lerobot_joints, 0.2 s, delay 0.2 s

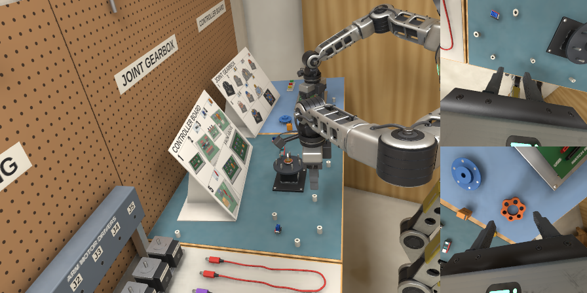R joints 104 43 -124 81 -75 68 -118, 512 -287 65, 0 0 -100, -51 -86 0, 80. L joints 104 65 -106 116 94 -85 -121, 390 279 132, 0 0 -100, 17 -99 0, 42. Torso joints 441. Base. Camera 211 1042 728, 44 -75 -50, -90 -41 -18
{"right_j1.pos": 104.1, "right_j2.pos": 43.2, "right_j3.pos": -124.3, "right_j4.pos": 81.3, "right_j5.pos": -75.1, "right_j6.pos": 67.9, "right_j7.pos": -117.6, "right_grip.pos": 73, "left_j1.pos": 104.5, "left_j2.pos": 65.4, "left_j3.pos": -105.6, "left_j4.pos": 115.8, "left_j5.pos": 94.5, "left_j6.pos": -85.1, "left_j7.pos": -120.8, "left_grip.pos": 38, "t1.pos": 441.1, "forward.pos": 0.0, "left.pos": 0.0, "turn_left.pos": 0.0}

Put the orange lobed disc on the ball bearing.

{"right_j1.pos": 102.4, "right_j2.pos": 42.9, "right_j3.pos": -124.5, "right_j4.pos": 80.8, "right_j5.pos": -76.0, "right_j6.pos": 66.1, "right_j7.pos": -117.5, "right_grip.pos": 73, "left_j1.pos": 104.5, "left_j2.pos": 65.4, "left_j3.pos": -105.6, "left_j4.pos": 115.7, "left_j5.pos": 94.5, "left_j6.pos": -85.2, "left_j7.pos": -120.9, "left_grip.pos": 38, "t1.pos": 441.2, "forward.pos": 0.0, "left.pos": 0.0, "turn_left.pos": 0.0}
